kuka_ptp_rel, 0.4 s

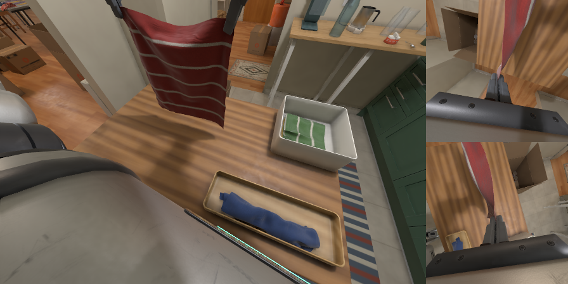R joints 115 -12 -86 55 107 -78 -25, 466 189 1236, 21 36 -91, 97 4 24, 2. L joints 133 74 -103 88 86 -107 -75, 426 496 1237, 24 20 -95, -96 -8 -26, 2. Torso joints 476. Base. Head 29 54. Camera 104 35 1339, 51 28 -81, 48 -88 0

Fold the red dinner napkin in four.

R: PTP_REL {A1 -0.76, A2 -0.28, A3 -0.23, A4 -1.09, A5 -0.35, A6 0.22, A7 -0.98}
R: GRIP(0.0)
L: PTP_REL {A1 -0.98, A2 -0.50, A3 -0.25, A4 -0.93, A5 -0.18, A6 1.19, A7 -0.31}
L: GRIP(0.0)
